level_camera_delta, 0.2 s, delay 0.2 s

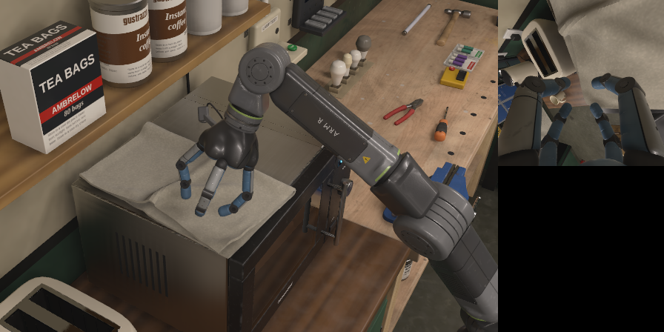R -50 730 829, -36 90 -23, 92 31 -24, 51, tips 0 -33 147, 33 0 146, 0 33 146, -34 0 147. Camera 1093, 2 62 78, 100 -3 0

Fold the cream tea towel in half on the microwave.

R504501498501497498501t500500500i500500500m500500500r501500500
